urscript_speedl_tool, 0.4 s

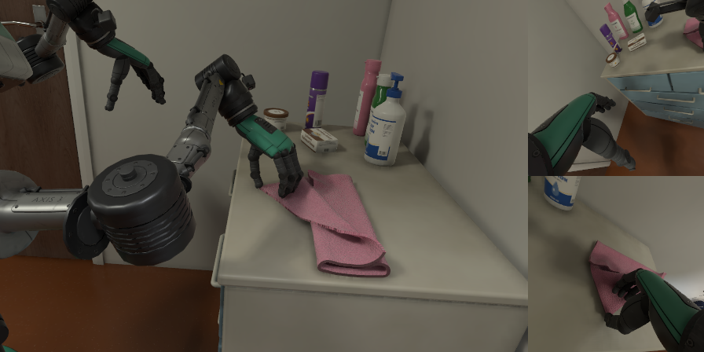R 42 325 659, 5 100 -1, 94 -5 -33, 39, tips 15 20 124, 21 74 125, 4 74 125, -13 75 122, -28 77 109. L -256 230 816, 0 100 0, -71 0 -70, 96, tips 15 12 123, 21 -106 124, 4 -106 125, -13 -107 122, -28 -104 102. Camera 494, 3 43 90, 100 -8 0

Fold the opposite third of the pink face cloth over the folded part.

speedl(in_tool([0.000, 0.015, 0.001, 0.00, 0.00, 0.00]), a=5) # right
rq_move(181) # right
set_thumb([0.000, 0.009, 0.000]) # right
set_index([0.000, -0.013, 0.000]) # right
set_middle([0.000, -0.013, 0.000]) # right
set_ring([0.000, -0.020, 0.000]) # right
set_little([0.000, -0.017, 0.000]) # right
speedl(in_tool([0.000, 0.000, 0.000, 0.00, 0.00, 0.00]), a=5) # left
rq_move(0) # left
set_thumb([0.000, 0.000, 0.000]) # left
set_index([0.000, 0.000, 0.000]) # left
set_middle([0.000, 0.000, 0.000]) # left
set_ring([0.000, 0.000, 0.000]) # left
set_little([0.000, 0.000, 0.000]) # left
